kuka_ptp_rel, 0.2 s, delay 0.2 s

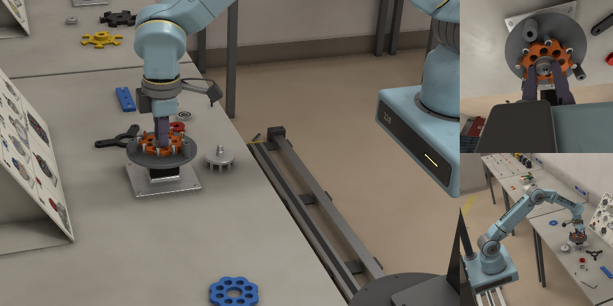R joints -7 52 -6 77 -10 60 -18, 678 41 94, 0 0 -100, 3 -100 0, 22. Torso joints 529. Base. Camera 921 1213 743, -26 -83 -49, -96 29 2

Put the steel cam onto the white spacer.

GRIP(37.4)
